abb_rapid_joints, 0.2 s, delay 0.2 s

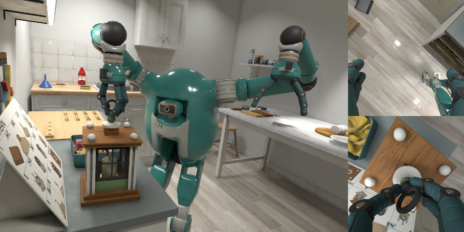R joints 134 36 -102 64 -53 87 147, 545 -33 274, 1 1 -100, 13 99 1, 12, tips 0 -15 145, 12 14 147, -12 14 146. L joints 116 124 -69 117 -67 99 -67, 325 453 338, 30 0 -95, 0 -100 0, 126, tips 0 75 145, 12 -74 147, -12 -74 147. Torso joints 457. Base. Camera 1147 418 451, -91 -36 -23, -39 92 10
T_ROB_R: MoveAbsJ [133.7,36.5,-102.2,63.9,-53.0,87.2,146.5], vmax, fine, tool0;
T_ROB_R: g_MoveTo 11.9;
T_ROB_R: Set_thumb [0.0,-14.7,145.3];
T_ROB_R: Set_index [11.5,14.0,146.8];
T_ROB_R: Set_middle [-11.5,14.4,146.3];
T_ROB_L: MoveAbsJ [116.4,124.3,-68.6,116.8,-66.8,99.1,-67.0], vmax, fine, tool0;
T_ROB_L: g_MoveTo 126.1;
T_ROB_L: Set_thumb [0.0,75.1,145.4];
T_ROB_L: Set_index [11.5,-74.1,146.5];
T_ROB_L: Set_middle [-11.5,-74.1,146.5];
Set_torso [456.9];
Set_base [0.0,0.0,0.0];

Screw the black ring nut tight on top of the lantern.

T_ROB_R: MoveAbsJ [134.3,36.2,-103.6,63.6,-51.8,86.8,156.5], vmax, fine, tool0;
T_ROB_R: g_MoveTo 0.0;
T_ROB_R: Set_thumb [0.0,-7.5,143.1];
T_ROB_R: Set_index [11.5,7.1,144.9];
T_ROB_R: Set_middle [-11.5,8.4,144.3];
T_ROB_L: MoveAbsJ [116.4,124.3,-68.6,116.8,-66.8,99.2,-66.9], vmax, fine, tool0;
